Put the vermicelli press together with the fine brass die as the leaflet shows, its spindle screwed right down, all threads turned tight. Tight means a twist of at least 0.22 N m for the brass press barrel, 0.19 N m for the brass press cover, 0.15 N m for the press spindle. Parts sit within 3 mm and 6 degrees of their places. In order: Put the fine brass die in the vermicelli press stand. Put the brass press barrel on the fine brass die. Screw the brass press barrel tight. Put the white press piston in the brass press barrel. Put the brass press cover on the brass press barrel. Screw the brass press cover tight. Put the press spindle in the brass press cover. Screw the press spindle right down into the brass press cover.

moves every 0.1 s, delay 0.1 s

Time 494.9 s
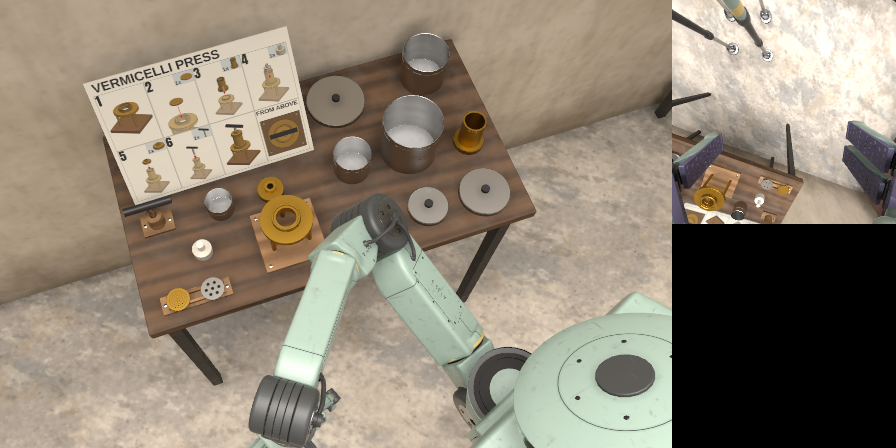C567 R485771277500600500425500434120e513753352

hold
B505501496
B517504485
B533508471
B547511459
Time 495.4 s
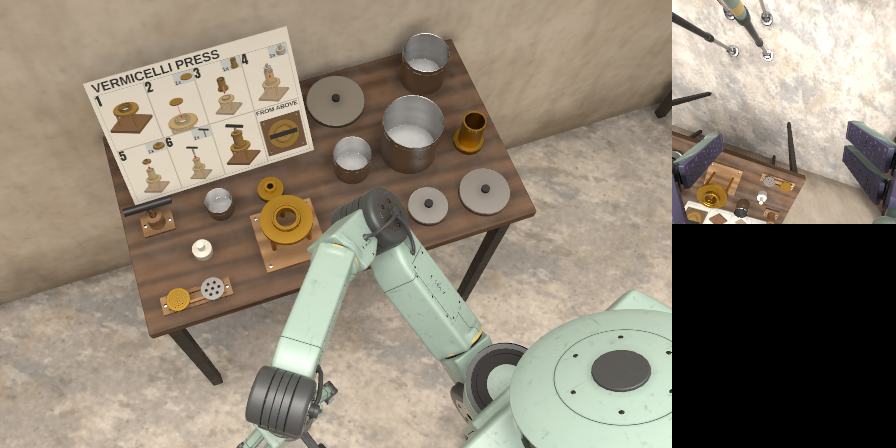C567 R481771285500600500422500437120e512753359

B553511454
B552511455
B541509464
B526506477
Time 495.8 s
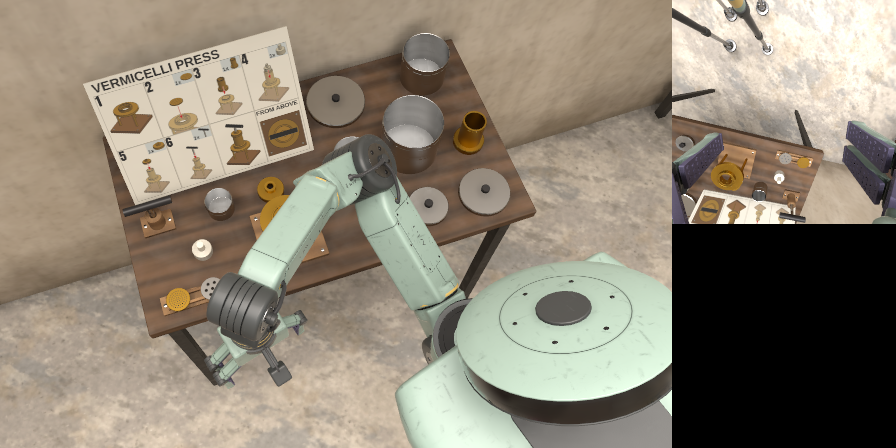C567 R469772314500600500415500447120e509753383

hold
hold
hold
hold
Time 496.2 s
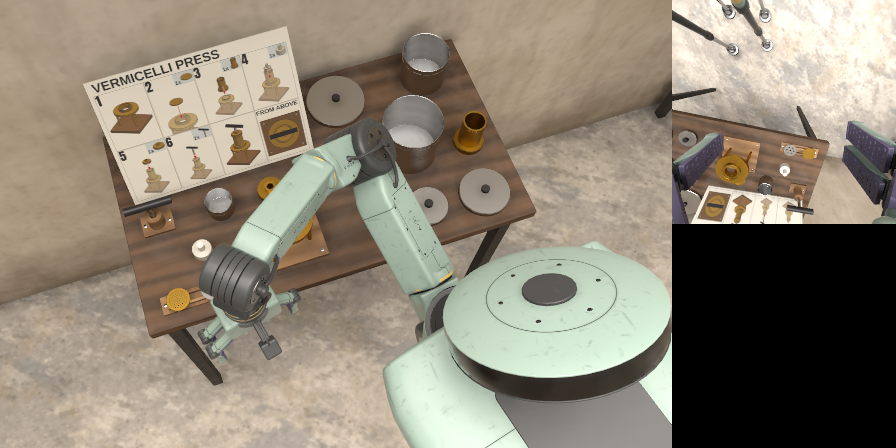C567 R468771317500600500414500448120e509753385

hold
hold
hold
R492511506500508500460
R482523513500517500460
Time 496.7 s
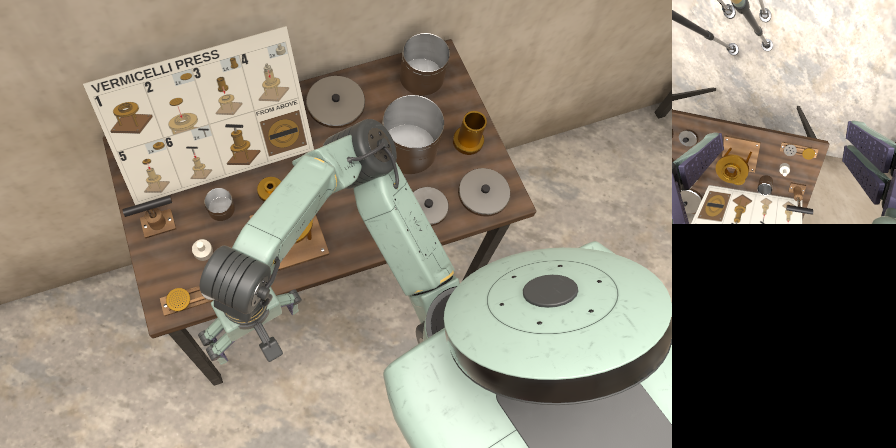C567 R468771317500600500414500449120e509753386

R473536521500525500460
R468542526500528500460
R465546528500532500460
R465546528500534501467
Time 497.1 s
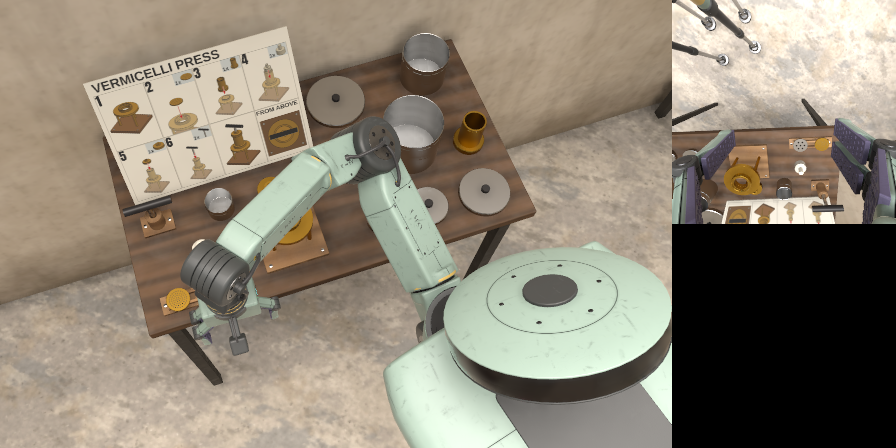C567 R456787326501600500402501483093e512758390

R465547527500536501500
R466545525500537501500
R466547526500538501500
R466548526500538501500
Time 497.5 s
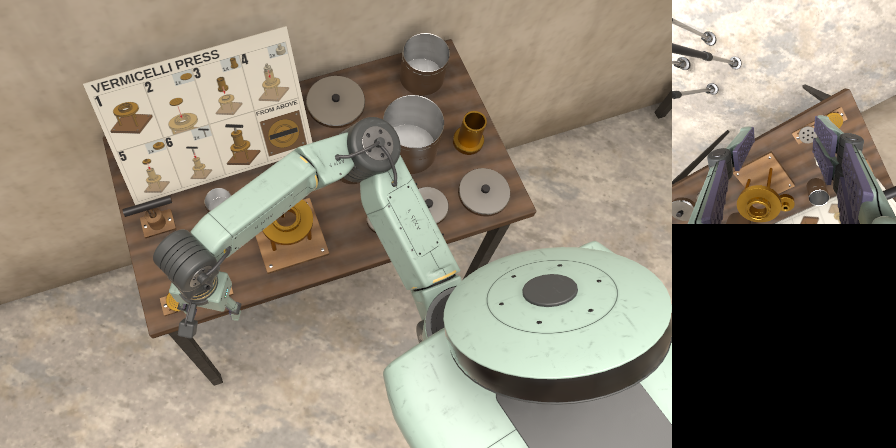C567 R442806337501600500406501535064e511762392

R466548526500537501500
R465547525501535501500
R466547525501533501500
R469545523500530502500
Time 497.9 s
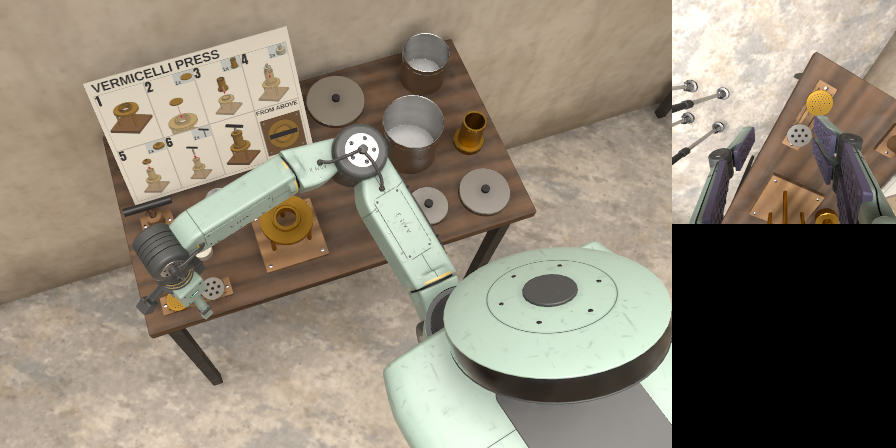C567 R428827348501600500436501577064e505769391

R477537517500526502500
R485525510501521501500
R493512505501513501500
R497504502
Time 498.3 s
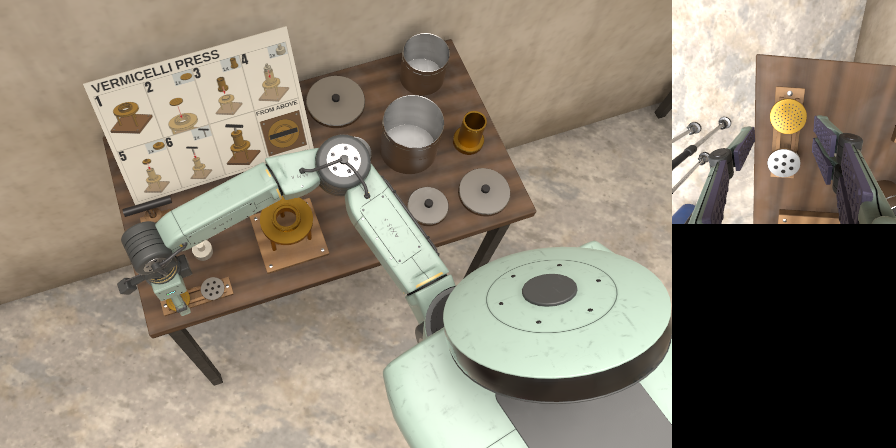C567 R419840354501600500466500594064e501774390

hold
R500500499
R500500499
R497502498
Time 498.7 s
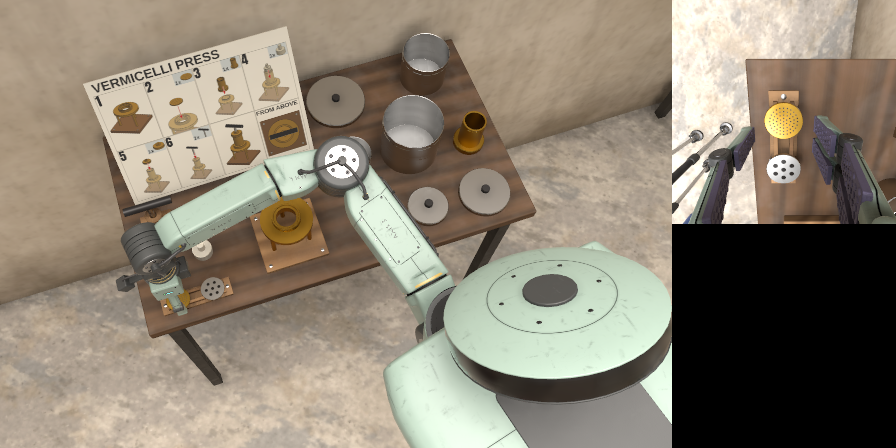C567 R419841354500600500468500595064e501774391

R494505498
R495510498
R497513499500500500492
R499514500
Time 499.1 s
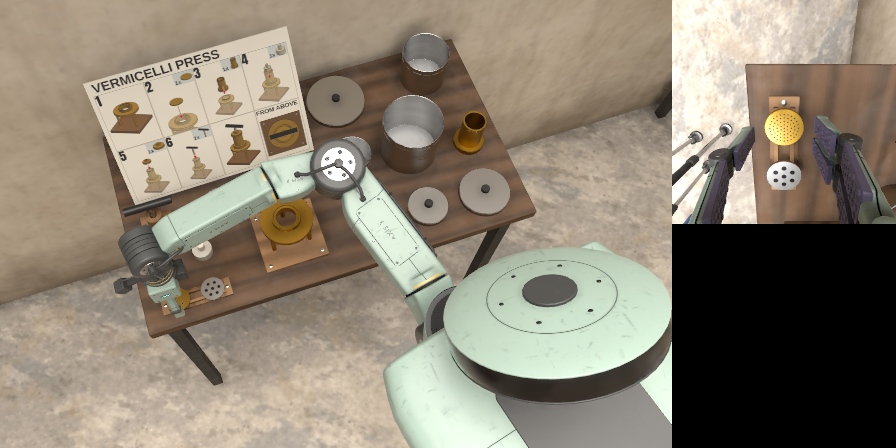C567 R417844353500600500468500595064e499776390

R500511501
hold
R500502500
hold
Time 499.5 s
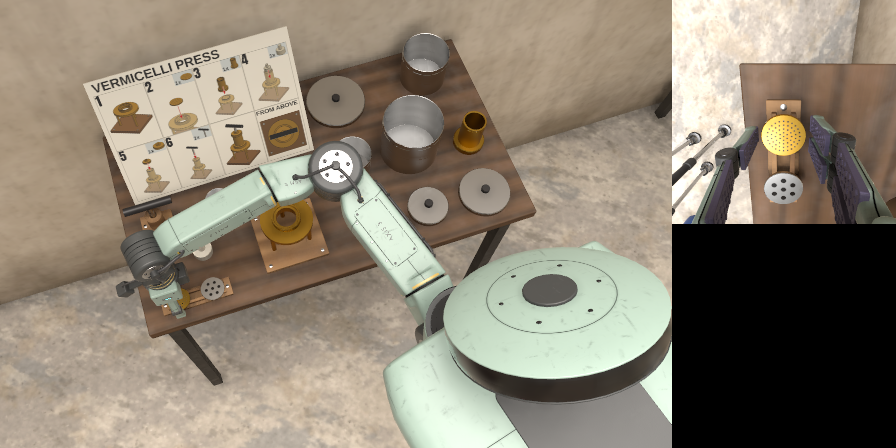C567 R417847354500600500468500595056e499778390

hold
hold
hold
R500500500500500500488
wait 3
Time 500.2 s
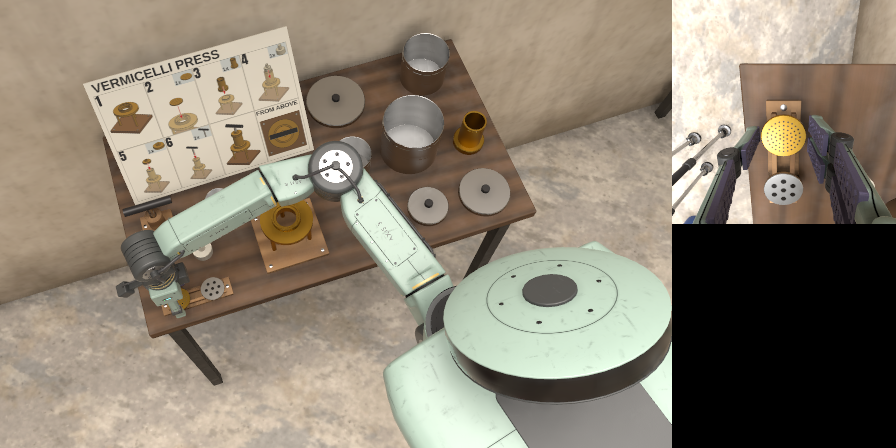C567 R417847354500600500468500595049e499778390

hold
hold
R500500500500500500495
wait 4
R500491500
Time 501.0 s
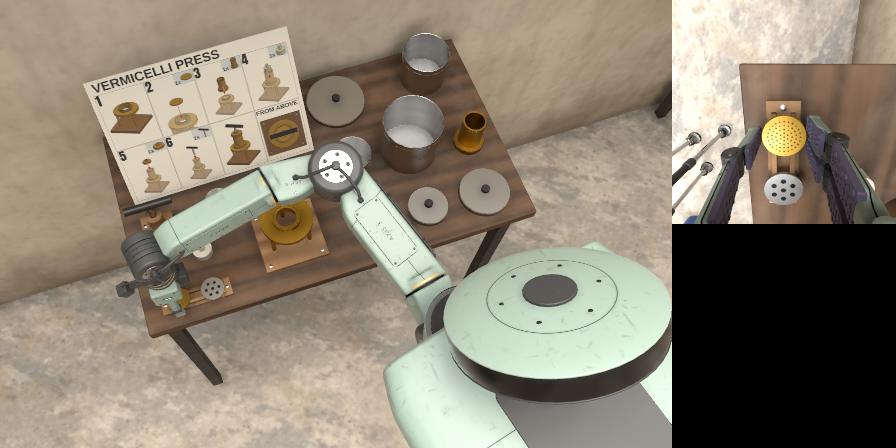C567 R417847354500600500468500595048e499778390

R500482500
R500473501
R500472501
R500480500
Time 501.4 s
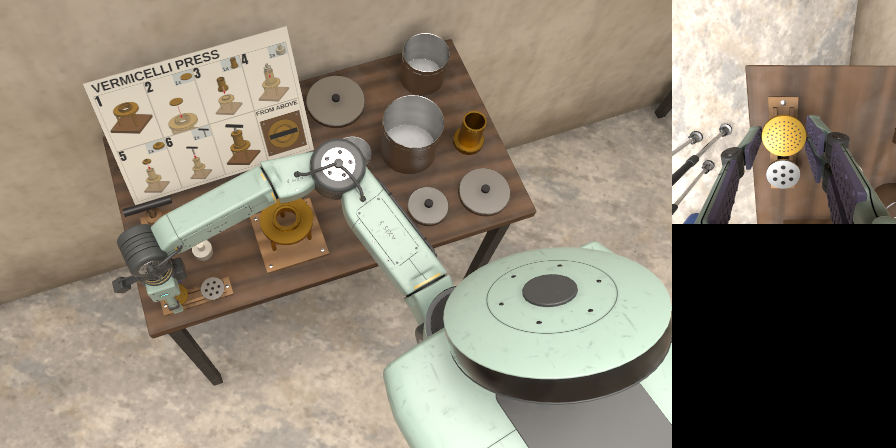C567 R417838354500600500468500595048e500773389

hold
hold
hold
hold
R511498507
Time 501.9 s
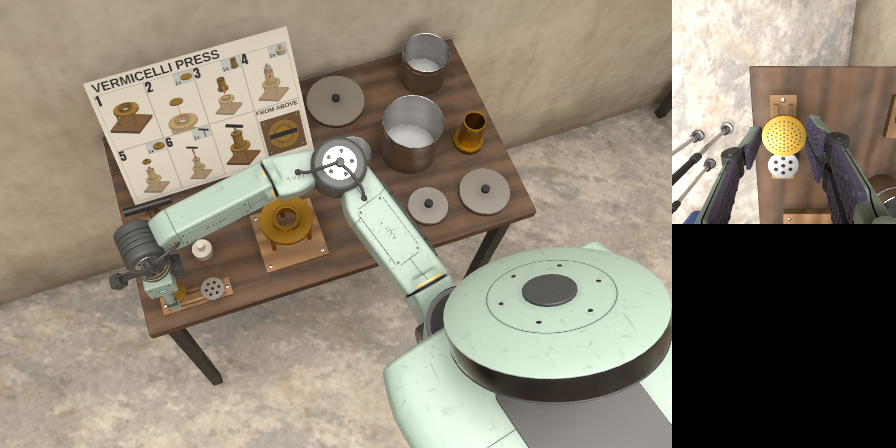C567 R417836354500600500468500595048e500772389

R524495515
R537488523
R543483526
R546479530
